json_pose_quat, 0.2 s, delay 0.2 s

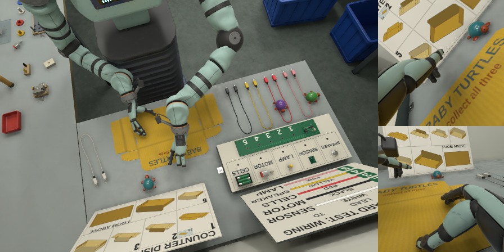R 391 -56 13, 50 57 -66, 80 -59 10, 81, tips 16 -7 103, 18 89 104, 4 90 105. L 563 39 23, 21 -3 -98, -96 16 -21, 0, tips 54 -80 67, 19 -68 88, 4 -71 93. Base. Camera 745 66 853, -33 4 -94, 28 96 -6
{"right": {"position": [0.391, -0.056, 0.013], "rotation": [0.146, -0.803, -0.427, -0.389], "gripper": 0.081, "thumb": [0.016, -0.007, 0.103], "index": [0.018, 0.089, 0.104], "middle": [0.004, 0.090, 0.105]}, "left": {"position": [0.563, 0.039, 0.023], "rotation": [0.070, -0.642, 0.760, -0.079], "gripper": 0.000, "thumb": [0.054, -0.080, 0.067], "index": [0.019, -0.068, 0.088], "middle": [0.004, -0.071, 0.093]}, "base": [0.000, 0.000, 0.000]}

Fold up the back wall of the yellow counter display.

{"right": {"position": [0.391, -0.056, 0.002], "rotation": [0.154, -0.808, -0.424, -0.378], "gripper": 0.068, "thumb": [0.005, -0.004, 0.103], "middle": [-0.005, 0.074, 0.107]}, "left": {"position": [0.562, 0.039, 0.010], "rotation": [0.068, -0.642, 0.759, -0.079], "middle": [0.004, -0.070, 0.093]}}
